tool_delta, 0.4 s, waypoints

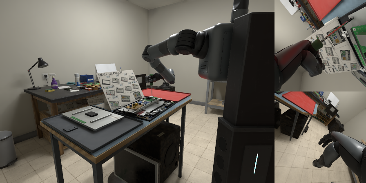R 984 186 1140, 0 100 0, -53 0 85, 63, tips 16 7 123, 27 86 125, 6 86 125, -16 86 121. L 63 193 1249, -85 15 -50, 48 -16 -86, 0, tips 23 -35 95, 24 -40 69, 6 -38 65, -13 -37 59. Base. Camera 370, 0 22 98, 100 1 0

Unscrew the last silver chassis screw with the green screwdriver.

R500501500500500500499t500501500i500499500m500501500r500500500 L504521498466504495500t500499499i500499497m500498495r500499499 B500500500
